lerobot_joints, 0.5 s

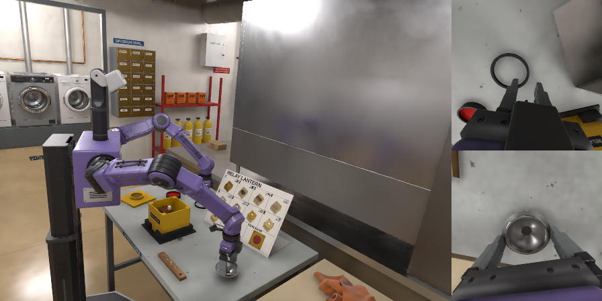R joints 120 43 17 83 -37 -55 68, 533 -416 44, 0 0 -100, 69 73 0, 93. L joints 115 9 27 77 -24 -57 39, 576 147 65, 0 0 -100, -16 -99 0, 36. Torso joints 744. Base. Camera 148 -1345 809, 33 90 -28, 95 -32 8
{"right_j1.pos": 120.3, "right_j2.pos": 42.8, "right_j3.pos": 16.9, "right_j4.pos": 82.8, "right_j5.pos": -37.1, "right_j6.pos": -55.5, "right_j7.pos": 68.2, "right_grip.pos": 99, "left_j1.pos": 115.1, "left_j2.pos": 8.6, "left_j3.pos": 27.1, "left_j4.pos": 77.0, "left_j5.pos": -23.6, "left_j6.pos": -56.5, "left_j7.pos": 38.5, "left_grip.pos": 38, "t1.pos": 743.9, "forward.pos": 0.0, "left.pos": 0.0, "turn_left.pos": 0.0}

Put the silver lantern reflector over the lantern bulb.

{"right_j1.pos": 123.5, "right_j2.pos": 43.2, "right_j3.pos": 16.1, "right_j4.pos": 84.8, "right_j5.pos": -37.0, "right_j6.pos": -57.1, "right_j7.pos": 68.2, "right_grip.pos": 82, "left_j1.pos": 115.3, "left_j2.pos": 8.6, "left_j3.pos": 27.1, "left_j4.pos": 77.2, "left_j5.pos": -23.7, "left_j6.pos": -56.4, "left_j7.pos": 38.5, "left_grip.pos": 38, "t1.pos": 744.0, "forward.pos": -0.1, "left.pos": 0.0, "turn_left.pos": 0.0}
